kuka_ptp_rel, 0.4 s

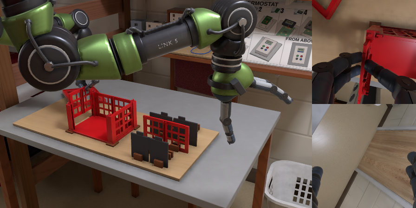R joints 11 10 95 0 -108 0, 592 -319 279, 59 -11 -80, 79 -15 60, 126, tips 0 -75 146, 12 74 147, -12 74 147. L joints 30 -13 101 29 -87 96, 345 343 154, -15 13 -98, 59 -78 -19, 0, tips 0 7 144, 12 -8 146, -12 -9 146. Torso joints 829. Base. Camera 122 -867 626, 35 84 -41, 92 -39 -1

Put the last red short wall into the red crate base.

L: PTP_REL {A1 0.10, A2 0.60, A3 -3.97, A4 0.19, A5 2.89, A6 -1.75}
L: SET_thumb({thumb_x 0.0, thumb_y 19.1, thumb_z 11.1})
L: SET_index({index_x 0.0, index_y -17.9, index_z 9.0})
L: SET_middle({middle_x 0.0, middle_y -18.4, middle_z 9.9})
